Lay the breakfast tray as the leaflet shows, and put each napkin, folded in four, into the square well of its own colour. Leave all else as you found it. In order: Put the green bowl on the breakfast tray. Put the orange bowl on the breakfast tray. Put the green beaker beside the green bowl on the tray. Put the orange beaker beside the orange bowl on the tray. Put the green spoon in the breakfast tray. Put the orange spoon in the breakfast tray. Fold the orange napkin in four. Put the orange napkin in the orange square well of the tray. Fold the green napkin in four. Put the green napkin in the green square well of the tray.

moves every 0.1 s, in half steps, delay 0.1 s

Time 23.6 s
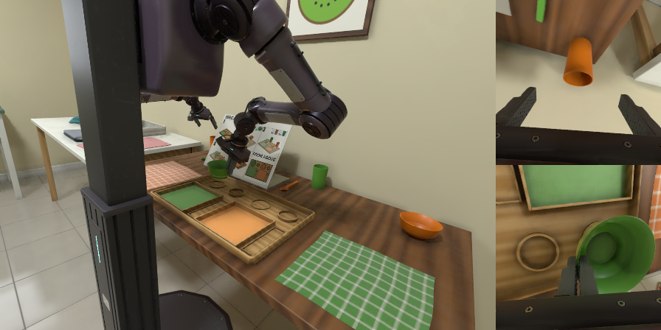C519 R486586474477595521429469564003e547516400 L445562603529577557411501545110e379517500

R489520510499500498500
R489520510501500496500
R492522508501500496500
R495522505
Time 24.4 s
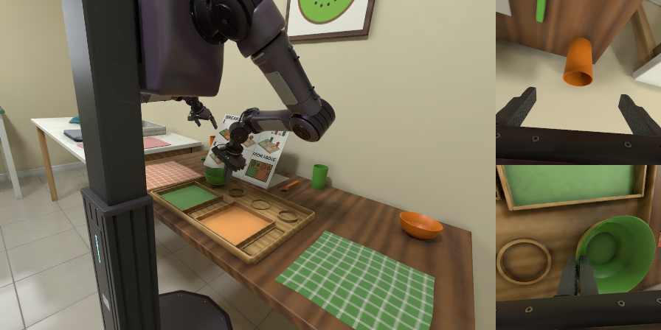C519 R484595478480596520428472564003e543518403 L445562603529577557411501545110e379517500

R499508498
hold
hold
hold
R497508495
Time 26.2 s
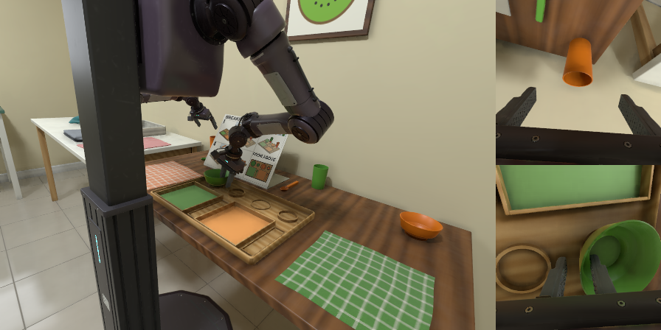C519 R483598477479596520428472564030e542519403 L444562604529577557411501545110e379517500

hold
hold
hold
hold
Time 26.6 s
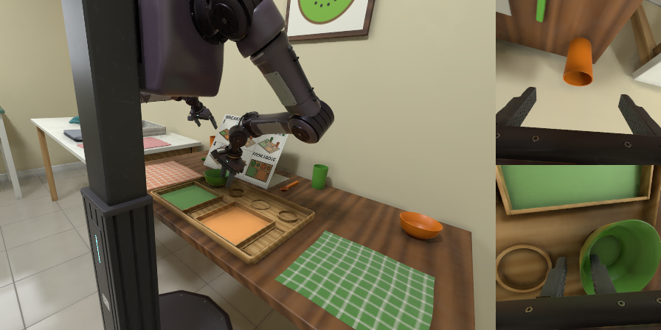C519 R483598477479596520428471564030e542519403 L445562603529577557411501545110e379517500

R503486497
R506472493
R511458490e516486504
R514446487e520482503
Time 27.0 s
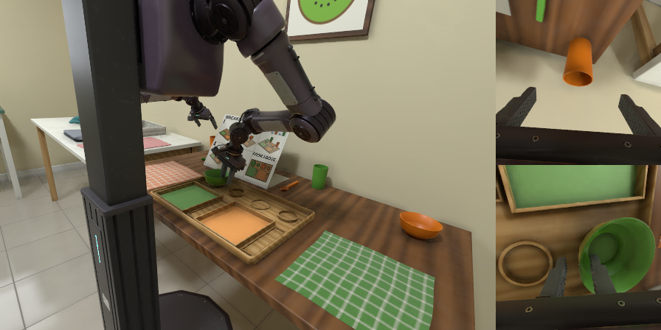C519 R484592476479596520428471564030e544518402 L445562603529577557411501545110e379518500

R521434481e523478497
R534432471499498498505
R552446463497496495500
R566464457498494493503e541462469
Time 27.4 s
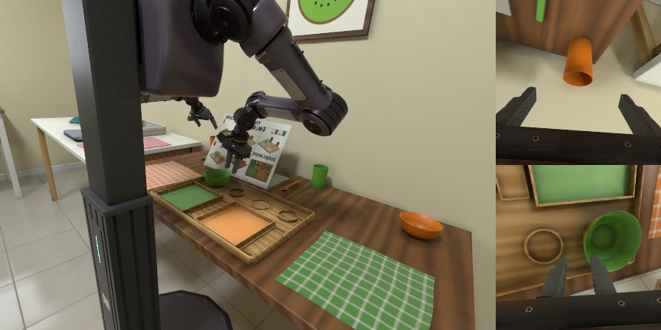C519 R492579471481596519427473563030e551512399 L445562603529577557411501545110e379518500

R575480455498492493500e547446466
R581488456496492491505e546444464
R580492458496494491500e535454459
R578492457496494491500
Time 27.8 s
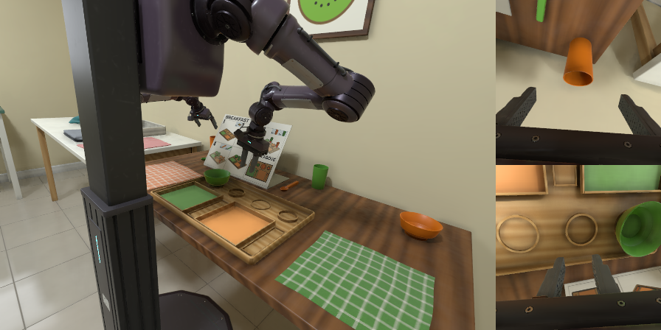C519 R509575461486598516422479559033e560501389 L445562603529577557411501545110e379517500

R575492457496492493504
R575492457498492493504
R579492456498492491500
R579490456496492491500
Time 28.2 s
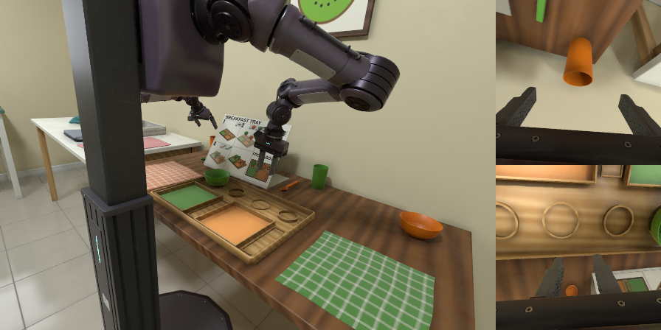C519 R526574452491599513418486555039e564494377 L445562603529577557411501545110e379517500

R580490458496494491500
R580492458498494491503
R582494458496492491500
R582496460496492491500
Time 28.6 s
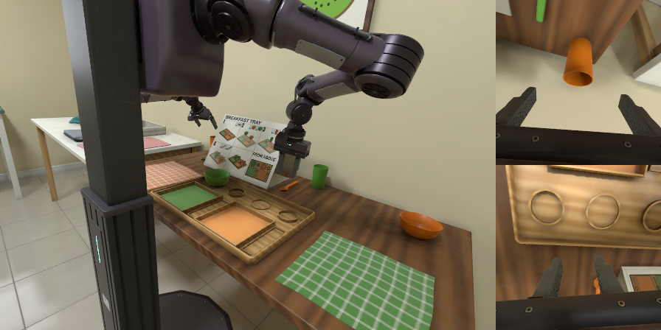C519 R544572442497599510414493550042e564487366 L445562603529577557411501545110e379517500

R581496464496492491500
R581496464496490491500
R581498464496490491500
R583502465497490489503
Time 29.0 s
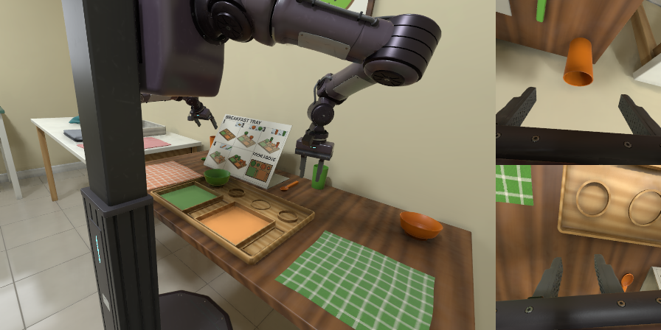C519 R560571436503600507411499545042e564483360 L445562603529577557411501545110e379517500

R582504467495490488500e501482488
R584504469494490490500
R584504469494488490500
R584506469495488488500
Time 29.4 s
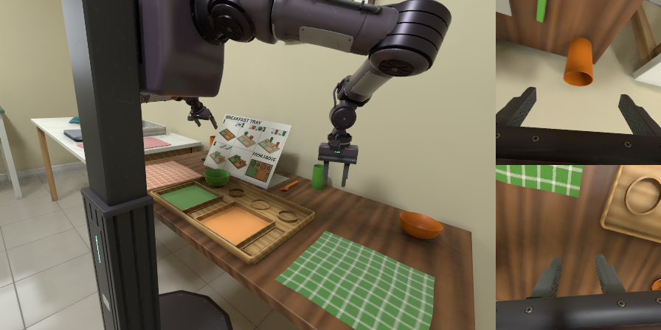C519 R580573427510599503407509536045e563479356 L445562603529577557411501545110e379518500

R583504471495488488500
R582504475495488488500
R584508477495488488500
R585510480492486490500
